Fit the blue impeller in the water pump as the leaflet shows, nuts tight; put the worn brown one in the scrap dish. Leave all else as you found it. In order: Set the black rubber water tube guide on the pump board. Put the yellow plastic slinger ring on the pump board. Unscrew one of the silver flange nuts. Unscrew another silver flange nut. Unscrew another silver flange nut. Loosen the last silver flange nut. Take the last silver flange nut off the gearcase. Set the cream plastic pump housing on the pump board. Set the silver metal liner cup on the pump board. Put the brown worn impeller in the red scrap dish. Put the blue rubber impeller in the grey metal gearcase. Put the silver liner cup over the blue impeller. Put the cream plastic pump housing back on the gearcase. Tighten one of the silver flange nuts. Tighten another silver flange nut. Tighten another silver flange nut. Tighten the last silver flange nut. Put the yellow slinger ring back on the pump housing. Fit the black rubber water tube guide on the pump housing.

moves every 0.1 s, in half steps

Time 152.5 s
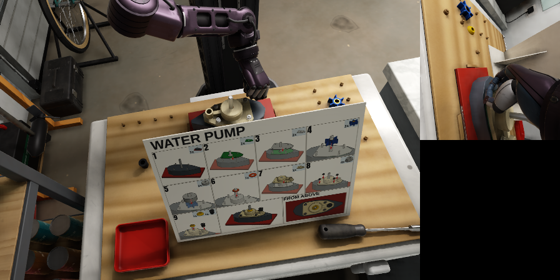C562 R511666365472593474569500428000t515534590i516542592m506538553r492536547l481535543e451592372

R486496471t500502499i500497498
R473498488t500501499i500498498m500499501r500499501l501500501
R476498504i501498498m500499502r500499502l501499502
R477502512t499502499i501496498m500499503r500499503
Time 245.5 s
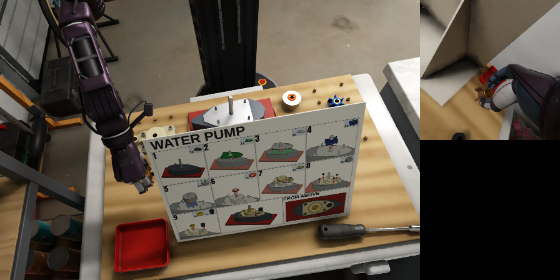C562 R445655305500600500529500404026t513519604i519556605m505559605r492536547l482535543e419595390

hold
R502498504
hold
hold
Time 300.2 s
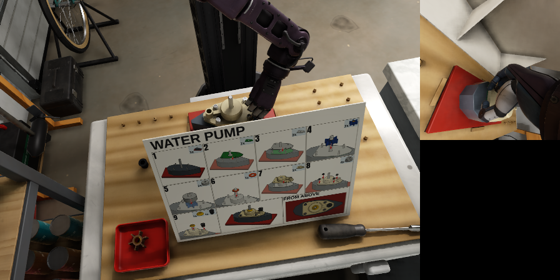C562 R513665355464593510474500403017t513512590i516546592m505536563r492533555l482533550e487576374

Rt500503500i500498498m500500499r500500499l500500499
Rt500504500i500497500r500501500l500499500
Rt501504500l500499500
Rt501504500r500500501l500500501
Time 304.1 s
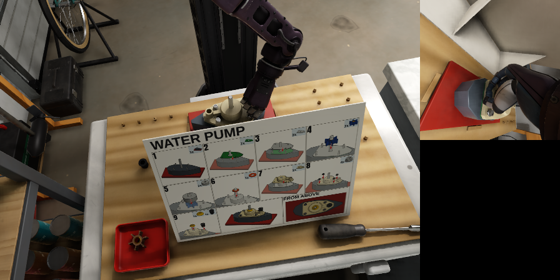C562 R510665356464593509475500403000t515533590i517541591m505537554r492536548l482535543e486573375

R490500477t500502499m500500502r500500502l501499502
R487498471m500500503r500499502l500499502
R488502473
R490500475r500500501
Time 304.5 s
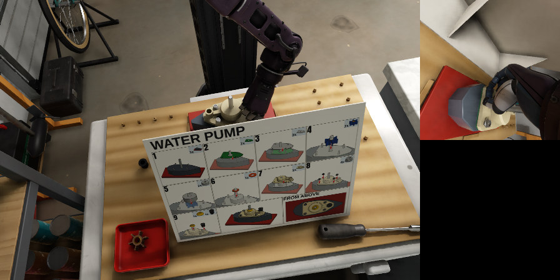C562 R509665351464593510475500403000t515532590i517540590m505537556r492535550l482534545e485574375

R490500473t500503499r500500501l500500501
R496500476t500505498i500498499
R513504491t500509496i501496498m500500499r500500499l501500500
R531504513i500497499m500500498r500501498l500500498
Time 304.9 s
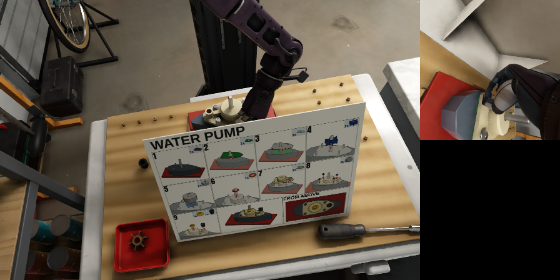C562 R509665347464593510474500403000t515532590i517541590m505537556r492535551l482534546e484575374

R532500541e535496509
R517498555498500500500t500506498m500500498r500501498
R492498545i500496498m500500498r500501498l500501499
R474500522t500503499i500498499
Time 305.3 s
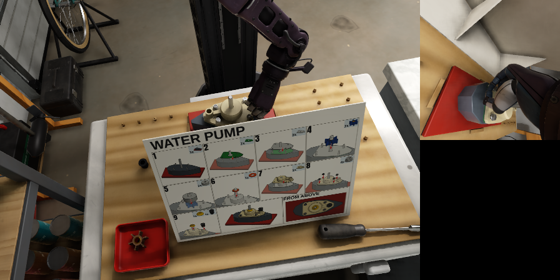C562 R512665355464593509475499403000t514533590i516541591m505537554r492536548l481534544e489574376

R474500496t500502499i500499499m500500501r500499500l501500500
R485500483m500500502r500499502l501499501
R488500477m500500503l501499502
R485500471t500503499i500501500r500499502
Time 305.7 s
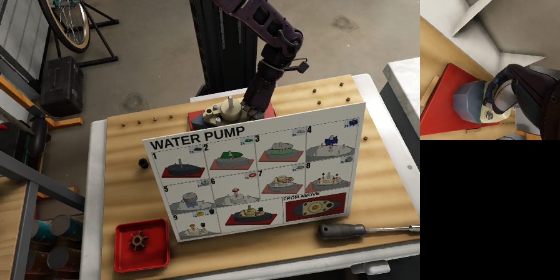C562 R510665354464593509475499403000t514532590i516540590m505537555r492535549l482534544e486573375

R485502471m500500502
R488502473l500500501
R490502473t500503499r500500501
R496502476
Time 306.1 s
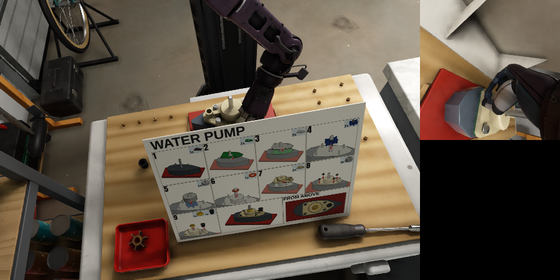C562 R509665349464593509475500403000t516529591i516541591m505537557r492534550l482534546e484574374

R513504493t500508496i501497498
R531504515t499507497m500500498r500501498l500501499
R534500543l500500498e533496509
R519498555t500505498m500500498l500501498
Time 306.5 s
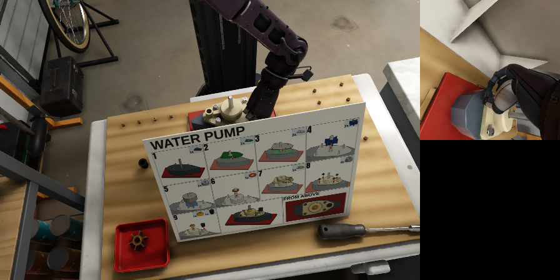C562 R512666350464593510474500403000t515533590i518541590m505537556r492535549l482534545e488575375

R492498543m500500498r499501498
R472500521t500506498i499496498l500501499
R472500498t500502500i499499500
R485498485t500502499m500500501r500499501l500499501
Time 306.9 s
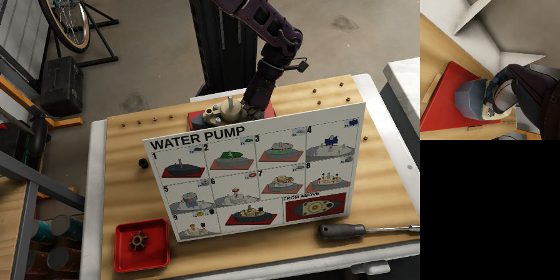C562 R510665356464593509475500403000t514533590i516541591m505537554r491536548l482535543e487573375

R488498477m500500502r500499502l501499502
R487500471i500501499m500500503
R487504471r500499502
R488502473t500502499l500500501
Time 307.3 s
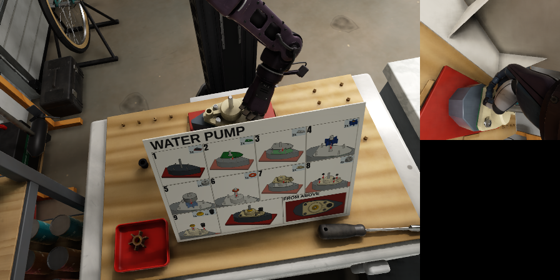C562 R509665351464593509475500403000t514532590i517540590m505537556r491535550l482534545e485574375

R490500473
R496500476t500505498i501498499
R513504491t500509496i501496498m500500499r500501499l500500499
R531504513i500497499m500500498r500501498l500500498e533500507
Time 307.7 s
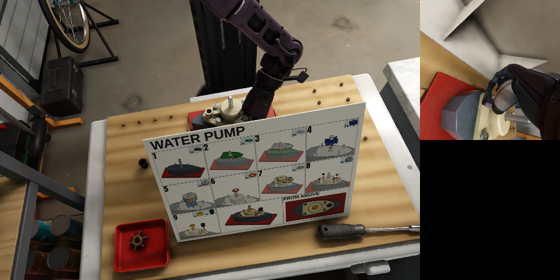C562 R509665347464593509474500403000t515532590i518541590m505537557r491535551l482534546e484575374

R534500543t500506498e535496509
R519496555m500500498r500501498l500501498e521492508
R490498545i500496498m500501498r500501498e498492502
R472500521t500503499i500498499
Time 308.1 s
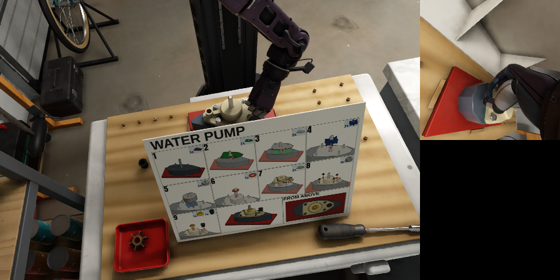C562 R512665355464593509474499403000t515533590i516541591m505537554r491536548l481535543e489574376

R472500498t500502499i500499499m500500501r500500501l501500501
R485500483m500499502r500499502l501499502
R488500477m500499503
R487500471t500503499i500501500r500499502
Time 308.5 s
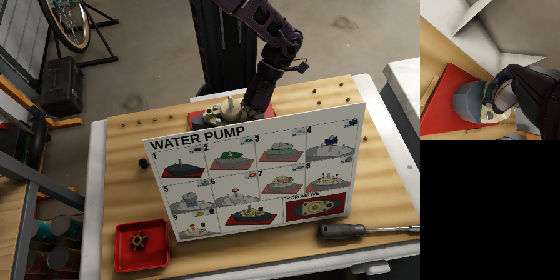C562 R510665354464593509475499403000t514532590i516541590m506537555r492535549l482534545e486573375

R485504471l500500501
R488504473m500500501
R490502473t500503499
R496502476
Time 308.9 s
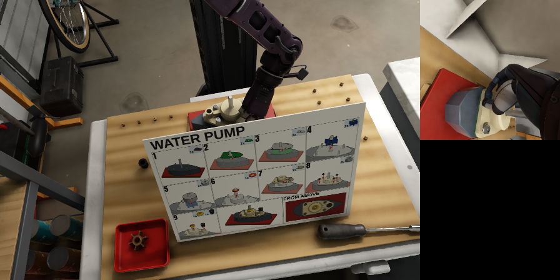C562 R509665349464593509475500403000t515529591i516541591m506537557r492535551l482534546e484574375

R513504493t500508497i501497498
R531502515t499507497m500500498r500501498l500500499
R534498539l500501498
R520496550m500500498
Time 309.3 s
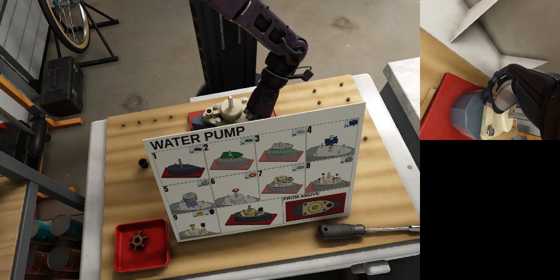C562 R512666350464593509474500403000t515533590i518541591m506537555r492536549l482534545e488575375

R507498540m500500498r500501498l500501498
R500500522t501505498i500496498m500501498
R501500508t500502499i499499499m500501499r500500499l501500500
Rm500500501r500499501l501499501
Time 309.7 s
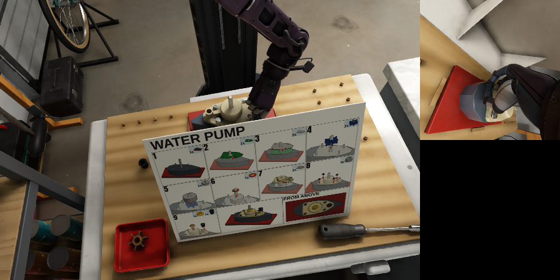C562 R513666355464593509474500403000t515533590i518541591m506538553r492536547l481535543e489575375

Rm500499503r500499502l501499502
Ri500499499r500499502l500499502
Rt500502499m500500502r500499502
R492498503
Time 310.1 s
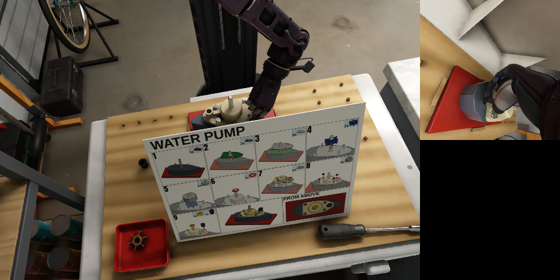C562 R513665355464593509474500403000t515533590i517542591m506537556r492535550l482534545e489575375

R476500506m500500501r500500501
R470500501l501500501
R477500492
R488498481
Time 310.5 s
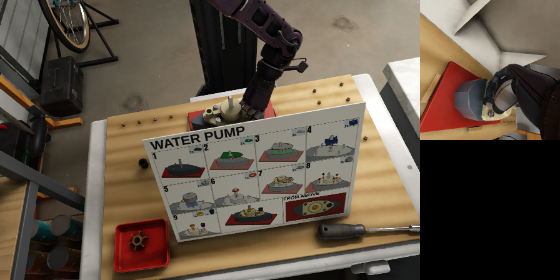C562 R510666355464593509475500403000t514533590i517541590m506537557r492535551l482534546e486574375

R490498475
R490500475
R490502477
R492500473
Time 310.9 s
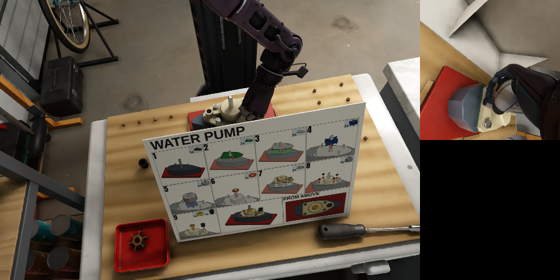C562 R509665351464593509475500403000t514532590i517541590m506537557r492535551l482534546e484575374

R492500473
R504502482t500508497i500497499
R524504500i500496499m500501498r500501498l500500498
R532504525i500497499m500500497r500500498
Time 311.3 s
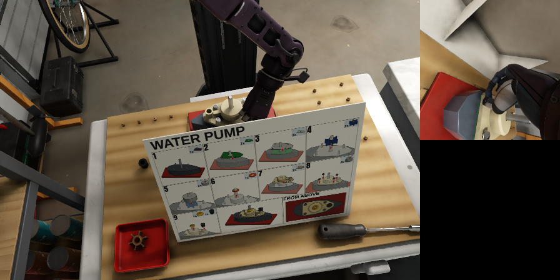C562 R510666348464593509474500403000t515532590i517541590m506537557r492535551l482534546e485576374

R527500552r500500498
R505498554t501506498i500496498m500500498r500501498l500501499
R481498536r500501498l500501499
R471500509m500501499
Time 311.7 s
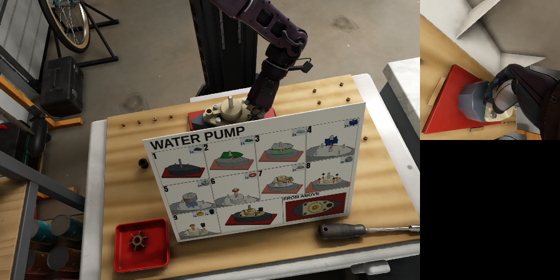C562 R512666356464593509474499403000t514533591i516541591m506537554r492536548l482535544e487575375

R477500490t500502499i500499499
R488498479m500500502r500499501l500499501
R488498473t500503498i500501499r500499502l500499502e492498499
R485502471m500499503r500499503e494500499
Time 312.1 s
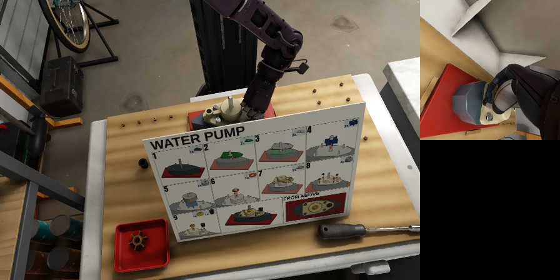C562 R510665353464593509475499403000t514532591i516541591m506537555r492535548l482534544e484575374

R488504473
R490504473t500503499m500500502
R491504471
R504502482t500506498i501498499l501500501
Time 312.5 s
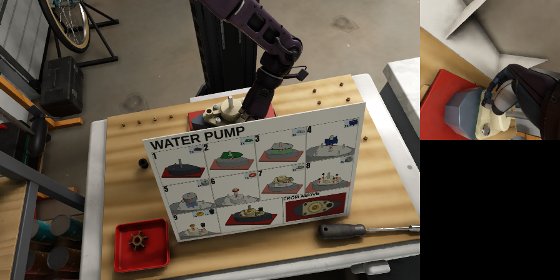C562 R509665348464593509474500403000t516530591i516541590m506537557r492535550l482534545e483575374

R524502504t499508497i501496498m500500499r500500499l501500500
R535500531i501497498m500500498r499501498l500501499
R527498552i500496498l500500498
R505500552m500500498r500501498l500500498
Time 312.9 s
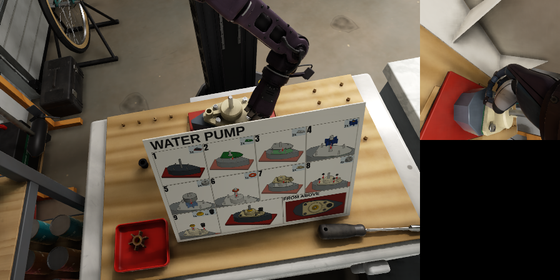C562 R513666352464593509474500403000t514533590i518542590m506537555r491535549l482535545e487576375

R479500532t501505498m500500498r500501498l500500498e492488503
R471500509t501503499i500498499l500501499
R477498490t501502499i500499499m500501500r500500501l500500501
R488498481m500500502r500499502
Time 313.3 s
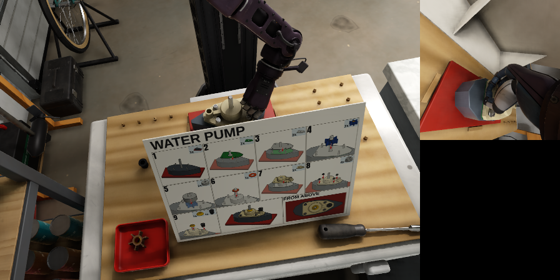C562 R510666355464593509475500403000t514533590i517541591m506537554r492536547l482535543e485574375

R490498473t500502499l501499502
R488502473m500499502r500499502
R490502475m500500502l500500501
R492500475i500501501l500500501
